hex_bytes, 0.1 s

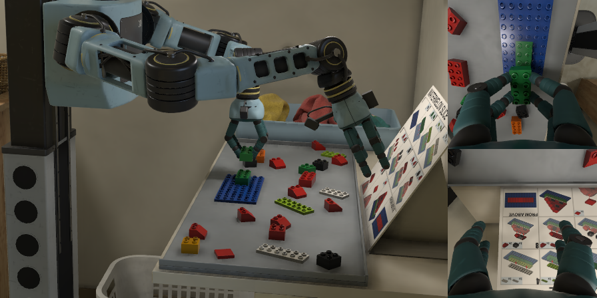R 302 384 1399, 48 88 -7, 13 0 99, 112, tips 19 -66 131, 19 66 131, -19 66 131, -19 -66 131. L 68 477 1769, 1 100 -1, -99 2 13, 18, tips 19 14 130, 19 -20 131, -19 -19 131, -19 16 130. Base. Camera 559, 1 26 97, 100 -3 0

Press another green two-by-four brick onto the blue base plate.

8008008008008008000008008008008008008008008008008008008008ED80A80B805803832F9C800800800800800800800800800800800800800800800
